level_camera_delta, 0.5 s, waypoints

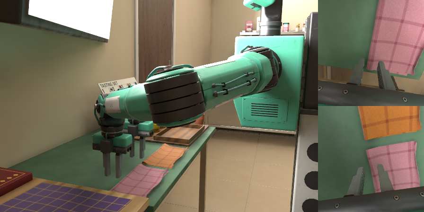R -76 364 1070, 0 100 0, 94 0 -34, 27. L -137 366 902, 0 100 1, 94 1 -35, 27. Base. Camera 423, 0 17 98, 100 -1 0

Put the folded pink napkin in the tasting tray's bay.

R507542501500501500500 L501541491499501500500 B500500500
